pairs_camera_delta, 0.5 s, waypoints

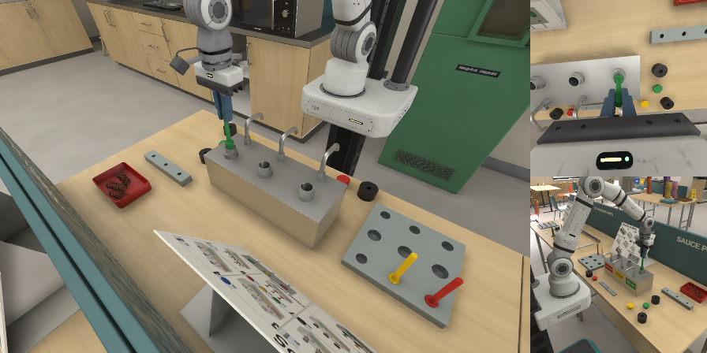R -100 -154 595, 2 71 70, -77 -43 46, 11. Base. Camera 556, -2 -72 -70

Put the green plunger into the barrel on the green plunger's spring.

position x=+0 y=+4 z=+4 rotation rx=-0.1 ry=+0.0 rz=+0.0 grip=-11 | base forward=+0 left=+0 turn_left=+0.0
